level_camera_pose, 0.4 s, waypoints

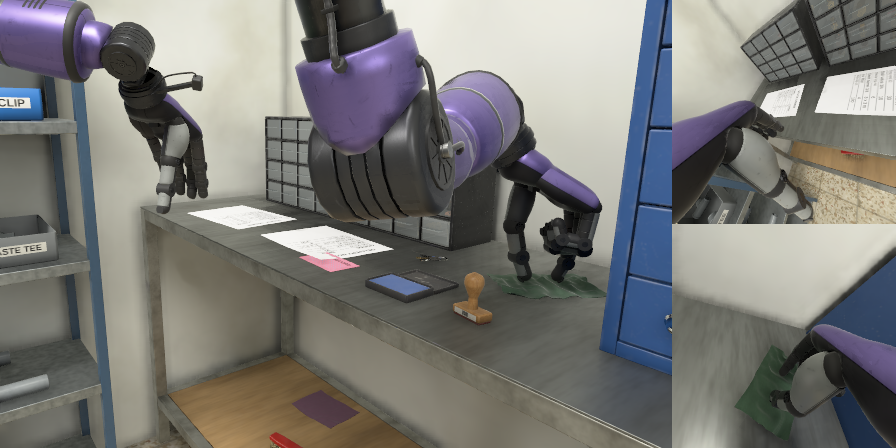R 400 294 943, -2 100 -1, 100 2 7, 21, tips 26 49 217, 28 115 220, 10 76 130, -17 70 115, -38 68 104. L -348 198 1161, 0 100 0, -11 0 -99, 168, tips 26 19 216, 37 -182 218, 7 -183 219, -22 -184 213, -49 -181 180. Camera 1207, 0 22 98, 100 -1 0
R600574486498600499600502507021t500500500i500500500m500500500r500500500l500500500 L413550540500600500489500401168t500500500i500500500m500500500r500500500l500500500

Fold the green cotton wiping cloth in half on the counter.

R600575486498600499600502507021i501500500m498500500r500500499
